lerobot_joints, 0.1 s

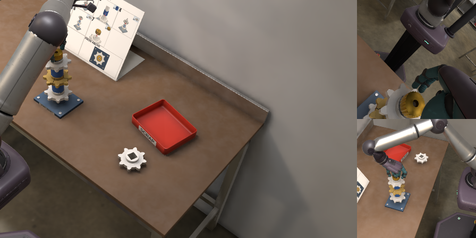R joints 3 49 41 62 -15 113 -155, 506 138 242, 0 0 -100, -99 -17 0, 56, tips 15 11 124, 24 82 125, 7 83 126, -10 41 61, -22 40 55. Torso joints 692. Camera -409 -765 1320, 63 28 -73, 54 -83 15
{"j1.pos": 3.4, "j2.pos": 49.0, "j3.pos": 41.0, "j4.pos": 61.7, "j5.pos": -15.3, "j6.pos": 113.0, "j7.pos": -155.4, "grip.pos": 58, "thumb_x.pos": 15.2, "thumb_y.pos": 11.2, "thumb_z.pos": 124.3, "index_x.pos": 23.9, "index_y.pos": 81.9, "index_z.pos": 125.4, "middle_x.pos": 6.7, "middle_y.pos": 82.7, "middle_z.pos": 125.5, "ring_x.pos": -10.0, "ring_y.pos": 41.1, "ring_z.pos": 60.8, "little_x.pos": -22.1, "little_y.pos": 39.8, "little_z.pos": 55.3, "t1.pos": 692.0}

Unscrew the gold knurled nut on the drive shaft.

{"j1.pos": 6.7, "j2.pos": 47.7, "j3.pos": 39.3, "j4.pos": 63.1, "j5.pos": -5.9, "j6.pos": 107.5, "j7.pos": -141.4, "grip.pos": 57, "thumb_x.pos": 15.3, "thumb_y.pos": 11.8, "thumb_z.pos": 124.6, "index_x.pos": 24.1, "index_y.pos": 81.8, "index_z.pos": 125.3, "middle_x.pos": 6.8, "middle_y.pos": 82.0, "middle_z.pos": 125.7, "ring_x.pos": -10.0, "ring_y.pos": 41.0, "ring_z.pos": 62.7, "little_x.pos": -21.7, "little_y.pos": 39.5, "little_z.pos": 56.1, "t1.pos": 692.0}
